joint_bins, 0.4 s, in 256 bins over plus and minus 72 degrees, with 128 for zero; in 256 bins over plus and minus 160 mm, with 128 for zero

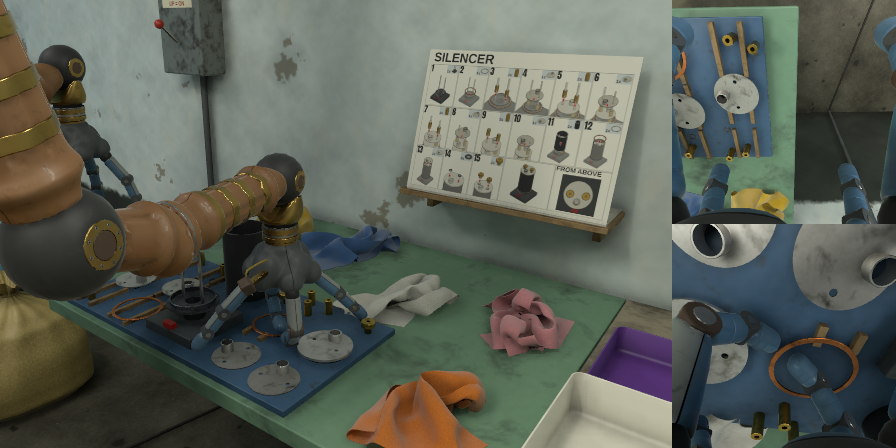R joints 26 9 -42 84 6 -90 -44, 583 -158 18, 0 0 -100, 51 86 0, 18, tips 0 -19 163, 146 0 158, 0 19 163, -146 0 158. L joints -16 0 28 112 0 -112 -58, 517 331 169, 0 0 -100, -70 72 0, 195, tips 0 110 179, 110 0 179, 0 -110 179, -110 0 179. Torso joints 621. Base. Camera -64 -776 540, 74 58 -33, 61 -79 0

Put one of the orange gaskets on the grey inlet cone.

128 128 128 128 128 128 128 9 128 132 128 128 128 128 128 124 128 128 128 128 128 128 128 128 128 128 128 255 128 128 128 128 128 128 128 128 128 128 128 128 128 128 128 128
